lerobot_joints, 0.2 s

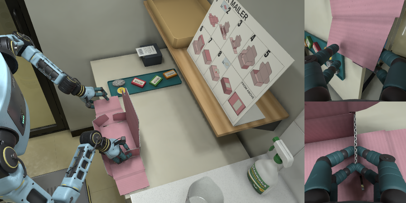R joints 15 25 -57 107 -10 -79 158, 457 -95 826, 62 -9 -78, -13 -99 2, 0, tips 19 -6 127, 19 7 128, -19 6 128, -19 -4 127. L joints -2 61 -46 124 -3 -57 74, 408 251 827, 64 3 -76, -76 -4 -64, 59, tips 18 38 131, 19 -38 131, -19 -37 131, -19 38 131. Torso joints 761. Base. Camera 340 -638 1906, 24 58 -78, 95 -31 6
{"right_j1.pos": 15.2, "right_j2.pos": 24.8, "right_j3.pos": -57.3, "right_j4.pos": 107.0, "right_j5.pos": -9.9, "right_j6.pos": -78.9, "right_j7.pos": 158.2, "right_grip.pos": 0, "right_thumb_x.pos": 19.2, "right_thumb_y.pos": -6.1, "right_thumb_z.pos": 127.4, "right_index_x.pos": 18.6, "right_index_y.pos": 6.7, "right_index_z.pos": 128.3, "right_middle_x.pos": -18.6, "right_middle_y.pos": 5.6, "right_middle_z.pos": 127.8, "right_ring_x.pos": -18.6, "right_ring_y.pos": -4.1, "right_ring_z.pos": 127.4, "left_j1.pos": -1.6, "left_j2.pos": 61.3, "left_j3.pos": -46.4, "left_j4.pos": 124.3, "left_j5.pos": -2.6, "left_j6.pos": -56.8, "left_j7.pos": 74.1, "left_grip.pos": 53, "left_thumb_x.pos": 18.5, "left_thumb_y.pos": 37.9, "left_thumb_z.pos": 131.4, "left_index_x.pos": 18.6, "left_index_y.pos": -37.6, "left_index_z.pos": 130.9, "left_middle_x.pos": -18.6, "left_middle_y.pos": -37.4, "left_middle_z.pos": 131.2, "left_ring_x.pos": -18.6, "left_ring_y.pos": 37.6, "left_ring_z.pos": 131.0, "t1.pos": 760.8, "forward.pos": 0.0, "left.pos": 0.0, "turn_left.pos": 0.0}

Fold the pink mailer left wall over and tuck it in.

{"right_j1.pos": 16.0, "right_j2.pos": 22.9, "right_j3.pos": -54.5, "right_j4.pos": 105.8, "right_j5.pos": -4.8, "right_j6.pos": -81.9, "right_j7.pos": 154.0, "right_grip.pos": 0, "right_thumb_x.pos": 18.9, "right_thumb_y.pos": 8.4, "right_thumb_z.pos": 119.7, "right_index_x.pos": 18.6, "right_index_y.pos": -19.4, "right_index_z.pos": 111.9, "right_middle_x.pos": -18.6, "right_middle_y.pos": -19.0, "right_middle_z.pos": 112.1, "right_ring_x.pos": -18.6, "right_ring_y.pos": 19.7, "right_ring_z.pos": 112.4, "left_j1.pos": -0.9, "left_j2.pos": 62.1, "left_j3.pos": -45.9, "left_j4.pos": 125.5, "left_j5.pos": -0.4, "left_j6.pos": -57.8, "left_j7.pos": 73.3, "left_grip.pos": 53, "left_thumb_x.pos": 18.5, "left_thumb_y.pos": 38.0, "left_thumb_z.pos": 131.4, "left_index_x.pos": 18.6, "left_index_y.pos": -37.9, "left_index_z.pos": 130.9, "left_middle_x.pos": -18.6, "left_middle_y.pos": -37.7, "left_middle_z.pos": 131.2, "left_ring_x.pos": -18.6, "left_ring_y.pos": 37.9, "left_ring_z.pos": 131.0, "t1.pos": 760.8, "forward.pos": 0.0, "left.pos": 0.0, "turn_left.pos": 0.0}
